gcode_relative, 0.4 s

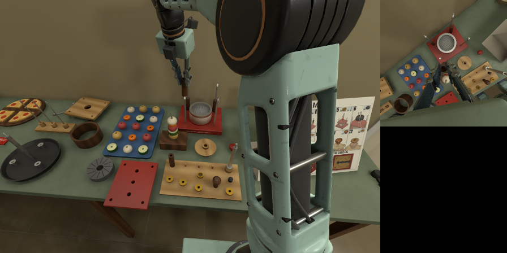R 565 204 296, 23 -10 -97, -37 -93 1, 20. Base. Head 4 46. Camera 0 141 637, 69 5 -72, 7 -100 0

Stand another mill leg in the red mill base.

G91 G1 X22.2 Y1.5 Z0.0 A-0.2 B0.1 C3.5 S9.8
